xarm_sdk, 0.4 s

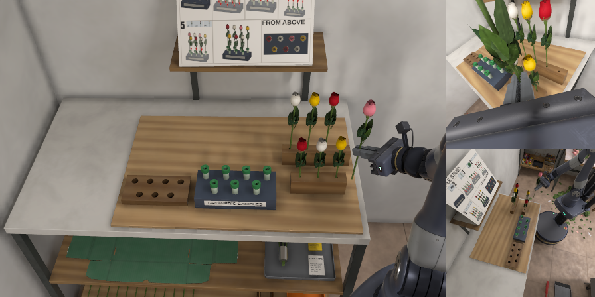R 395 -207 1053, 90 5 -42, 5 -100 0, 4. Base. Camera -80 624 2014, 55 -42 -72, -65 -76 -5
arm.set_servo_cartesian([395.0, -207.4, 1053.1, -179.7, -64.9, 2.9])
arm.set_gripper_position(32)
base.move(0.0, 0.0, 0.0)

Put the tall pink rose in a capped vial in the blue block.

arm.set_servo_cartesian([429.0, -154.9, 1053.5, -179.9, -64.8, -5.4])
arm.set_gripper_position(0)
base.move(-0.1, -0.2, 0.0)
